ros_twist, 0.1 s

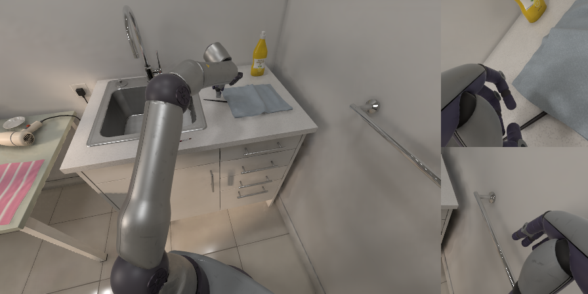R 395 -242 1225, 0 0 -100, 98 -20 0, 106, tips 16 -12 136, 28 115 137, 6 116 138, -18 116 134. L 709 380 962, -2 11 -99, -94 -34 -2, 3, tips 17 -33 113, 25 -69 114, 5 -36 98, -11 -31 88. Head 27 49. Camera 40 35 1442, 59 30 -75, 45 -89 0

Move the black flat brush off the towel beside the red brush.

right_twist: {linear: {x: 0.000, y: 0.000, z: 0.000}, angular: {x: 0.00, y: 0.00, z: 0.00}}
right_gripper: {position: 0.106}
right_thumb: {thumb_x: 0.000, thumb_y: 0.000, thumb_z: 0.000}
right_index: {index_x: 0.000, index_y: 0.000, index_z: 0.000}
right_middle: {middle_x: 0.000, middle_y: 0.000, middle_z: 0.000}
right_ring: {ring_x: 0.000, ring_y: 0.000, ring_z: 0.000}
left_twist: {linear: {x: 0.005, y: -0.006, z: -0.003}, angular: {x: 0.00, y: 0.00, z: 0.00}}
left_gripper: {position: 0.003}
left_thumb: {thumb_x: 0.000, thumb_y: 0.000, thumb_z: 0.000}
left_index: {index_x: 0.000, index_y: 0.000, index_z: 0.000}
left_middle: {middle_x: 0.000, middle_y: 0.000, middle_z: 0.000}
left_ring: {ring_x: 0.000, ring_y: 0.000, ring_z: 0.000}
head: {pan: 0.00, tilt: 0.00}
